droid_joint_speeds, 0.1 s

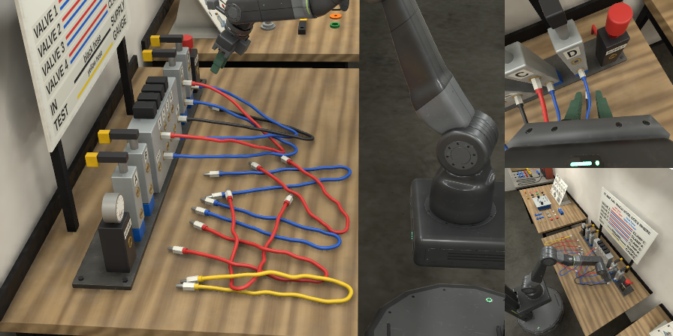R joints 19 38 64 1 49 -2, 677 -281 133, 46 -14 -88, -30 -95 0, 25. Torso joints 324. Base. Camera 302 1563 1025, 13 -83 -54, -99 -13 -5

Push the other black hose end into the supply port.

[0.10, 0.12, 0.15, -0.06, -0.29, 0.11, 0.77, 0.000, 0.000, 0.000, 0.00]
